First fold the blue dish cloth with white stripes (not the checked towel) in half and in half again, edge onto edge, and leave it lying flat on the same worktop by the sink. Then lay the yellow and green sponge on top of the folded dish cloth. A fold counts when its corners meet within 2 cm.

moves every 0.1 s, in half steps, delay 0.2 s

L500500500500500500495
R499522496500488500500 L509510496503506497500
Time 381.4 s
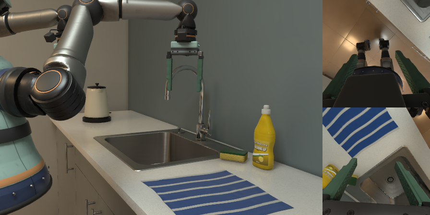C508 R520520480500600500405500530080e449464470 L424523502499600499596500471080e353474509

R497554489500468500500 L521524492509516492494
R496580484500454500500 L531536488512522487500
R497590482500450500500e502498499 L535542487515524486494
R495596482500448500500e512498495 L537544488515526486500
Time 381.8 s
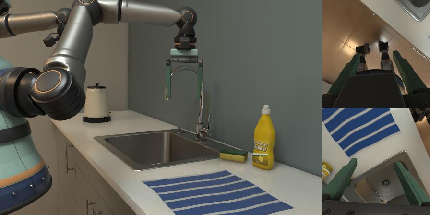C508 R519531478500600500400500510080e448464470 L428527501505600505592497462070e354475510

R495596480500446500500e518500497 L539544486515528486494
R497598480500446500500e526502497 L542546485515530484500
R497600482501446498500e536504498 L542550485516530482492
R495602482501450498500e544508498 L544552486516530482500
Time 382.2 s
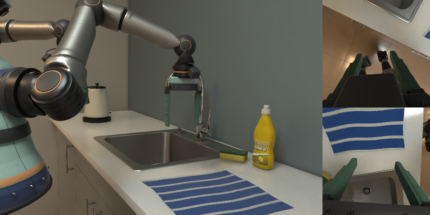C508 R518552474500600500405500470080e453464469 L436537498518597513582493443058e356478511

R496600484500454500500e551512498 L544550484518532482495
R498592487500462500500e552516499 L542548485518530482500
R497580489500470500500e549518498 L537542486513526483500
R498566493501480498500 L529534488510522488500
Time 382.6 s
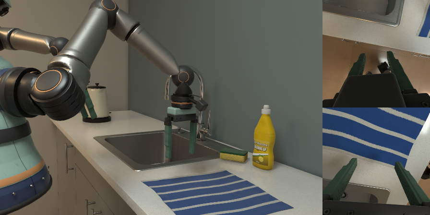C508 R518574471500600500421500439080e464467469 L446549495535592520565492424045e360481512

R499554496501486498500 L521526492509516490496
R499544496500490500500 L519522493507512492500
R499536498500494500500 L514518494506510495500
R500530500 L511512497506508495500
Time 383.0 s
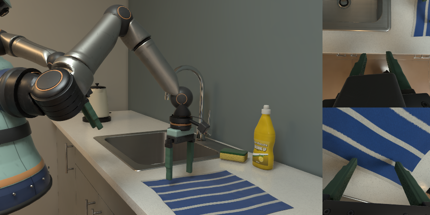C508 R517587469500600500429500430080e472471469 L451555492545587520554492416041e362484513

R500526500500498500500 L509508498504506495500
R500522500 L505506497501504498500e502498499
L504506501
hold
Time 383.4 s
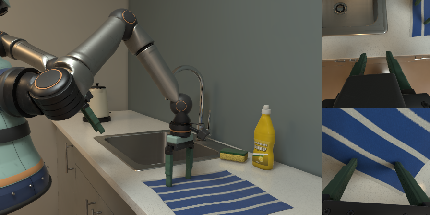C508 R517589469500600500430500428080e474473470 L452557491548585520549493413041e364485512

L504500501500500500500
hold
R500518500
R497512503
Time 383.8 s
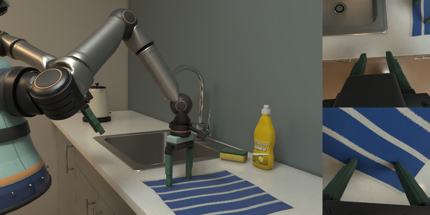C508 R517589469500600500430500429080e474473470 L453557491548585520549493413041e364485512

R486508511
R473508521
R460508530 L501500502
R450508537
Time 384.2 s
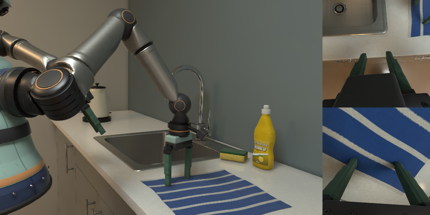C508 R515589471500600500430500428080e471472471 L453557492548585520549493413041e364485512

R447508539
R450508537e454506522
R457508533e451512525
R463508527502502501497e453516526 L500500500500500500497
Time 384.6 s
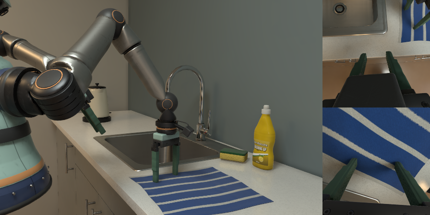C508 R505589479501600500430500428080e462472475 L453557492548585520549493413041e364485512

R476494518502500501500e461506514 L504504499501502498500
R492472512502496501490 L511510497502504499495
R513448514502486501492 L519518493505506497500
R530436519500472500490 L528524489506508493497
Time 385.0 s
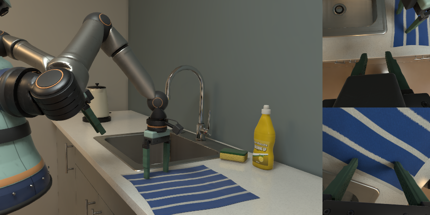C508 R500587483500600500431500427068e452473478 L454558491549585520548493412034e364486512

R544446529500460500500 L531528488506510493500
R554464537500450500486 L532528489506510493500
R558480538500446500500e532520511 L532526489506510493500
R560488538500444500490e526540526 L531526486506510493495
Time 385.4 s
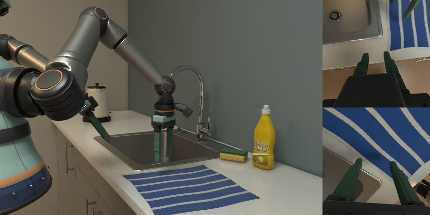C508 R508576489500600500454501411049e454471476 L460564489554582521541496409031e370489511

R560496543500444500500e528552531 L528526489506508493500
R562504543500444500491e533558530 L528528489506508493500
R564510544500444500500e546554520 L530530490506506495500
R566514546500444500493e558550509 L529534492504506495500e523544498
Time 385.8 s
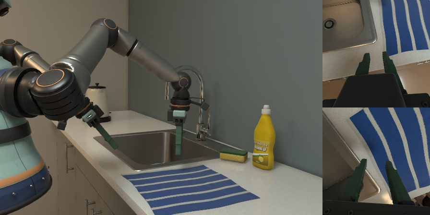C508 R522574498500600500495500400031e461481482 L467570486559578520535498406026e375494509

R566516544502446499500e560552503 L528534491504506495500e517558507
R561516541502452499500e553558503 L523534492503506497497e515560506
R542512529502468499500e537546502 L516522494502504499497e510542503
R517506513502486499500 L507510496
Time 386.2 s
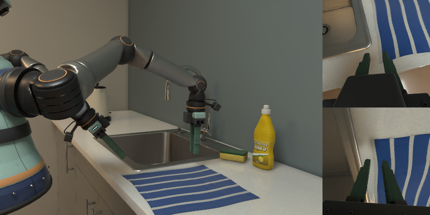C508 R536577507500600499535500406024e473494483 L473577485562576520530500405026e380504509

R503500503
R500498500500500500500
hold
R500502500
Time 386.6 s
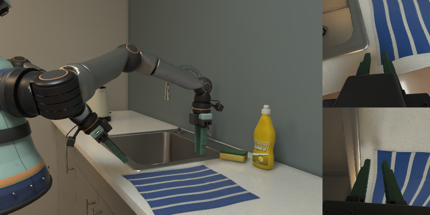C508 R538578509500600500541500409024e475496483 L474578484563575520530500404023e380507509

hold
hold
hold
R502520501 L501520496501498498500e501528504
R504540499 L502538492501496496500e508556502
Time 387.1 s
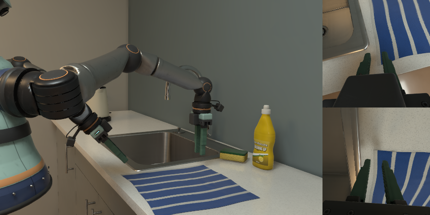C508 R538578509500600500541500409024e475496483 L474578484563575520530500404023e380507509

R506546500 L504544493e506562502
R504538501 L503538497
R502530501 L501532498e500548500
R501524498 L498524499e498544501
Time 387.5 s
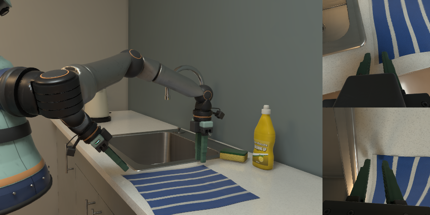C508 R539587509500600500541500409024e477501484 L475587483564574521531500405023e381518510

R500514500 L499514502e495524503
Re496510505
hold
hold
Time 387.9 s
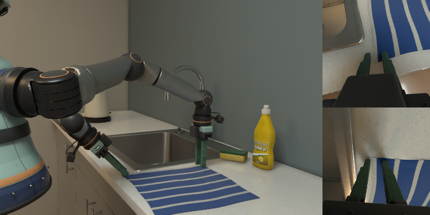C508 R539589509500600500541500409024e477504484 L475589482565573521531500405023e380524510

R501508498500500500493 L500508500501498502495
R501506496500500500490 L501506498501498502489e498516499
R501506496501500502493 L501506496e498520499
R501506496501500502493 L501506498499500502495e498516499
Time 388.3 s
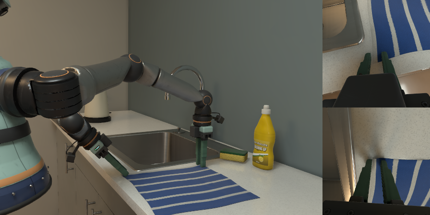C508 R539589508501600500541499409014e477504485 L475589482565573521531500405013e380525510

R502506494 L501508496e501510498
R502506494499500502495 L501508496501500502495e504508495
R502506494 L502506494e506506493
R504506495 L502506494e506500495
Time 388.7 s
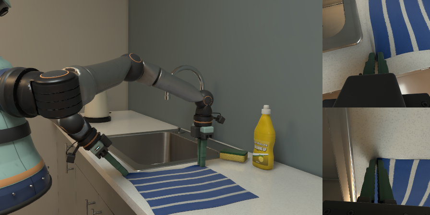C508 R540589508500600500541500409002e478503484 L475589481565573521531500405002e380528510

hold
R501504496 L501504498
R498494501 L497494503
R495478509 L493478510499502502500
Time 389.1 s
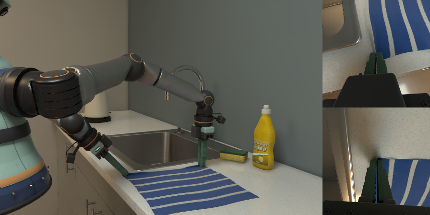C508 R540589507500600500541500409002e478503484 L475589480564573522531500405002e381527510

R491462518 L491462518499504502500
R486454525 L487456523499506504500
R482450532 L482450532501506504500
R479446538501500502500 L478446539501508504500
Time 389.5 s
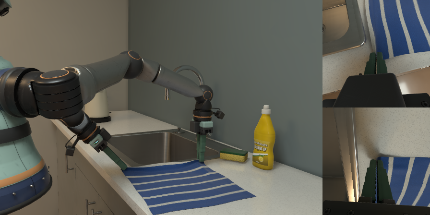C508 R538582511500600500541500409002e475500484 L473582484563575520529500404002e377523513

R473442548e493488502 L472444546500510506500e456452529
R470444552e491488502 L469448549500510506500
R467448555501502502500 L469450556500510506500
R467452555 L469456558500512508500
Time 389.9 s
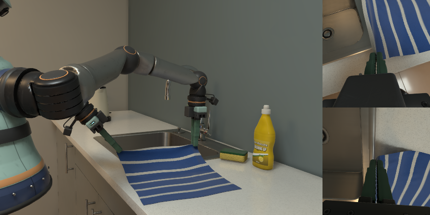C508 R533570520499600500541501409002e473497485 L467570494562577516523502403002e368513519

R470462552501500502500 L470464554500510508500
R476470545 L474472545500508506500
R486484525 L484486525
R495494509
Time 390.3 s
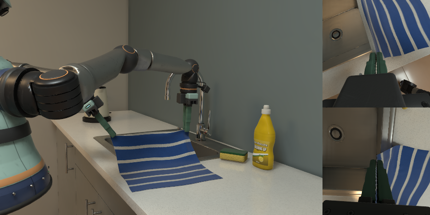C508 R526561532497600501541502409002e473498485 L461562505559580511515503401002e358509523

L500500500
hold
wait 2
R502500499
hold
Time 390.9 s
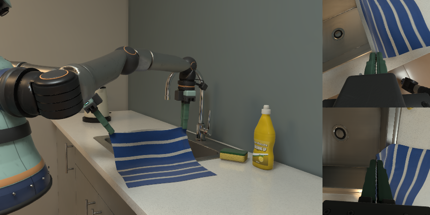C508 R525560533497600501541503409002e473498485 L461561506558580511515503401002e358508523

R502500501
hold
hold
hold
R511510478508500507500 L511508478501502496500
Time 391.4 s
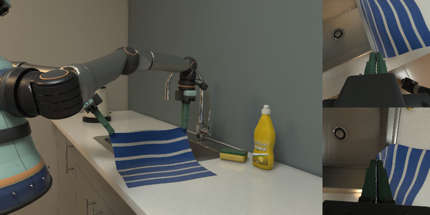C508 R526560533497600501541502409002e474498485 L461561506558580511515503401002e358508523

R522518452518500511500 L522518454501504490500
R531524436523500513500 L531526436500504485500
R530530434524500511500 L534530433500504485500
R530536434524502511500e530480475 L534536433500504485500
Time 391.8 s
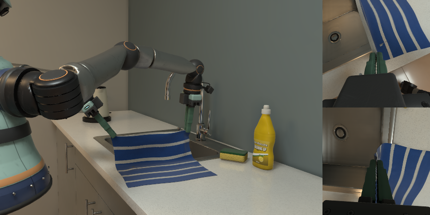C508 R530564524490599512540515410002e474492482 L465565498564576510513502401002e362512522

R530538432523502513500e541494472 L534540435500504485500
R532542432523500513500 L532544434500504485500
R531546438522500511500 L531548438500504485500
R528546439521500508500 L529548442500504487500e535550473
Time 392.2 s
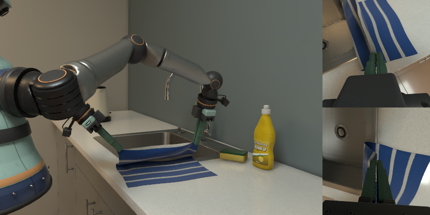C508 R536572509481594530537535414002e483490476 L472573483572569508510501401002e370521518

R526544441519500506500 L529546444499502489500e534546470
R523536448515502504500 L525536449501502490500
R519530456512502503500 L521528456500502492500
R517520463508500500500 L517522463500502494500
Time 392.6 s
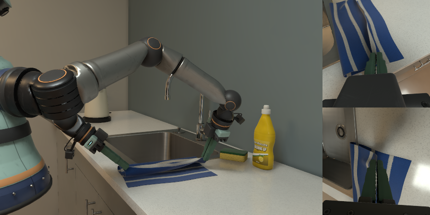C508 R542582497477587543534548419002e495493467 L478583471578563507509501400002e377532512

R515514471506500500500 L512516472499502496500
R509508484 L507508483
hold
hold
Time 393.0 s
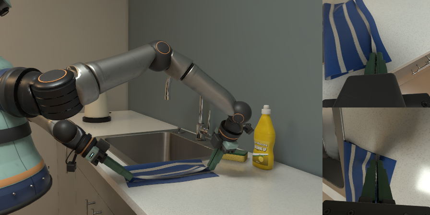C508 R545585490477585547534552422002e499495462 L481586464580560506507500400002e380537508

hold
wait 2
R498498499
R498498501
hold
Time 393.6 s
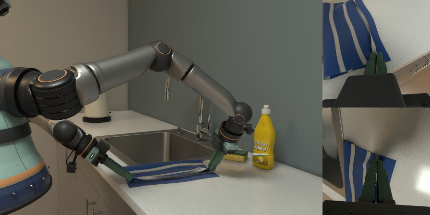C508 R545585490477585547534552422002e499495462 L481586464580560506507500400002e380537508

hold
hold
R500500500500500500516 L500500500500500500516
hold
hold
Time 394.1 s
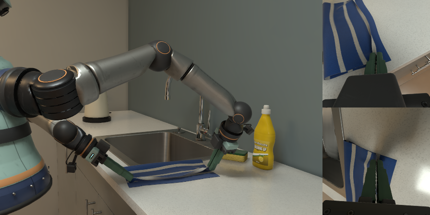C508 R545585491477585547534552422005e499495463 L481586464580560506507500400004e380537508

hold
R504502495491500495506 L502502494499504498506
R509504484472500488500 L505504483496514493500
R511506476459498482500 L507504475494520492500
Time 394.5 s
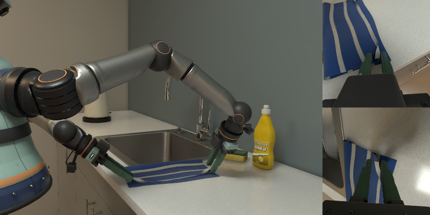C508 R545585490477586546534551421022e498494464 L481586464580560505507500400022e380537508

R517508472456498481500 L510502467494520492500
R517510470459500482500 L511500464494518492500
R518510468459500482500 L511498464496520493500
R512494472468502487506 L507486475497518495506
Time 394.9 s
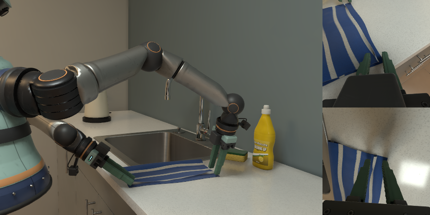C508 R548587485489598519540522411024e490497474 L483587458583555492493495400024e379540508

R502468478485506494500 L500464492500516500500e504446514
R481450478496516499505 L495450509503516503511e502412521
R459446478498530499500 L490448520507520506500e496394522
R458460481498530499500 L489460524505518506500e491420516
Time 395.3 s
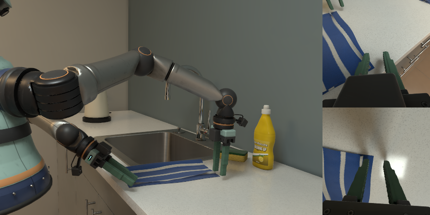C508 R549583479497600502537503407034e484495478 L484582454582553480480495402034e380530510

R478482491500516500500 Le489482509
Le490536505
L502502501e486556506
L499502504502500501500e485566502
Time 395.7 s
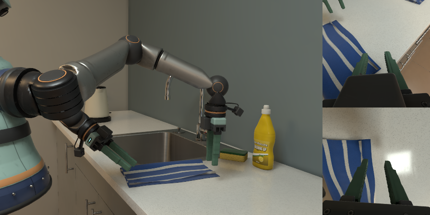C508 R543576476498600502522502402034e478490479 L482575458579556474471497404035e377523513

R500498500 Le486562498
L500502500e488564492
Re504492495 L499504502e488558492
Re510474480 Le493532494
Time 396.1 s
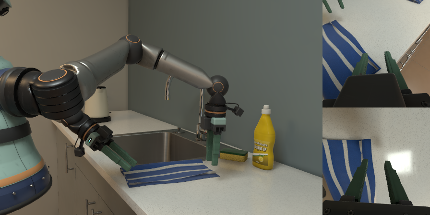C508 R543576476497600502522502402034e478490479 L482575458579556474471497404035e375537512

Re516460467 L500500500
Re519458462
Re520462460
R500498500e521468458
